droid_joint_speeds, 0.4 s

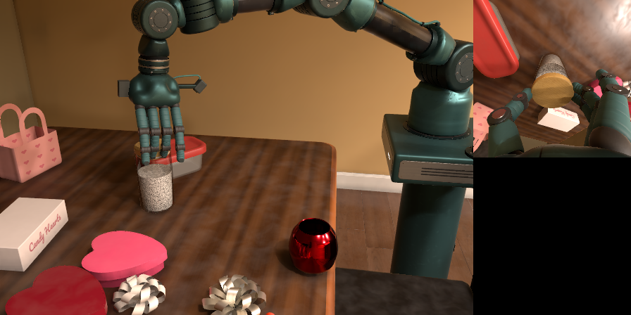R joints -35 59 43 -3 72 -88, 665 464 147, 8 7 -99, -58 81 1, 66, tips 0 -43 144, 35 77 145, 12 40 146, -12 41 146, -35 78 145. Camera 316 1294 508, 19 -89 -41, -98 -20 -2

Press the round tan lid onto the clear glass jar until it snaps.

[0.00, 0.01, 0.04, 0.01, -0.05, -0.01, 0.60, 0.000, 0.000, 0.000, 0.000, 0.000, 0.000, 0.000, 0.000, 0.000, 0.000, 0.000, 0.000, 0.000, 0.000, 0.000]
